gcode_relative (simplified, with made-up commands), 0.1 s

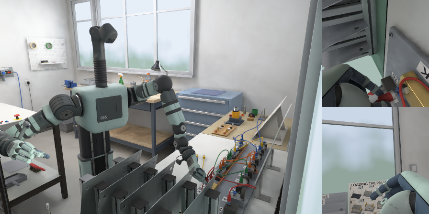R 446 -389 318, 56 72 -41, 81 -38 46, 17, tips 12 19 105, 13 60 105, 5 37 62, -8 34 55. L 625 181 82, 65 43 -62, -57 82 -2, 4, tips 13 -26 105, 14 -49 106, 5 -37 57, -8 -35 50. Base. Camera 1160 -512 632, -75 62 -25, 64 77 -1

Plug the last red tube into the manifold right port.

T1 G91 G1 X0.0 Y0.0 Z0.0 A0.0 B0.0 C0.0 S16.7
T2 G91 G1 X0.0 Y0.0 Z0.0 A0.0 B0.0 C0.0 S0.0
T2 M100 (thumb) 0.6 -1.7 -0.9
